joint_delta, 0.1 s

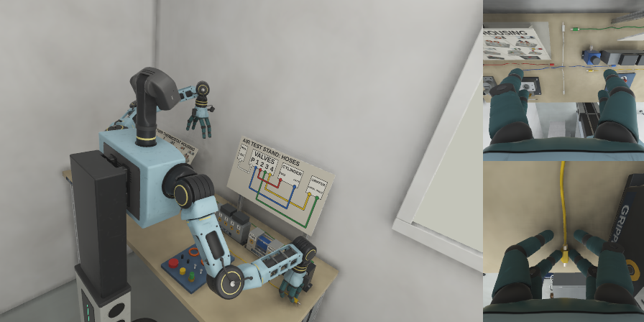R joints -4 34 20 93 -146 99 164, 371 -494 18, 0 0 -100, 100 2 0, 28, tips 19 -22 131, 19 23 131, -19 15 135, -19 -9 132. L joints 105 46 -77 82 -82 115 -51, 504 263 406, 0 0 -100, 0 -100 0, 112, tips 19 66 131, 19 -66 131, -19 -66 131, -19 66 131. Torso joints 828. Base. Camera -400 -767 856, 72 57 -39, 66 -73 15

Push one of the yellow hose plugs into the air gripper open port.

R499505507515507518503499t500500500i500500500m500492498r500507497 L500501500501500500500500 B500500500
